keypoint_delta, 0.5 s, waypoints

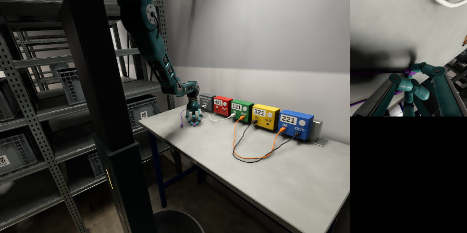R 75 468 1001, -5 77 -64, -6 -64 -77, 24, tips 0 29 106, 14 8 150, -13 8 150. Base. Camera 479, -4 38 93, 99 10 0

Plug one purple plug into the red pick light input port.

R492455505542490494557510518t500500500i485492491m514491491 B500500500
